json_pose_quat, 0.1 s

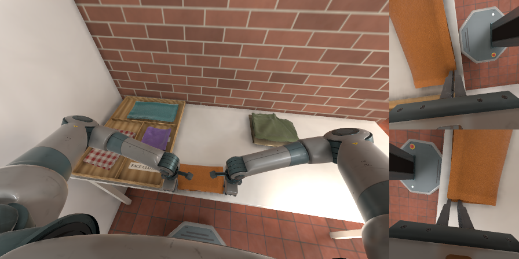R 381 -117 815, 0 0 -100, 100 0 0, 20. L 360 145 819, 0 0 -100, -100 1 0, 4. Base. Head 8 50. Camera 131 11 1577, 63 9 -77, 14 -99 0
{"right": {"position": [0.381, -0.117, 0.815], "rotation": [0.001, 0.707, 0.707, 0.000], "gripper": 0.020}, "left": {"position": [0.360, 0.145, 0.819], "rotation": [0.000, 0.705, -0.709, 0.000], "gripper": 0.004}, "base": [0.000, 0.000, 0.000], "head": [0.138, 0.872]}

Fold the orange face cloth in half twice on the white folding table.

{"right": {"position": [0.381, -0.117, 0.813], "rotation": [0.000, 0.708, 0.707, -0.001]}, "left": {"position": [0.360, 0.146, 0.817], "gripper": 0.007}}
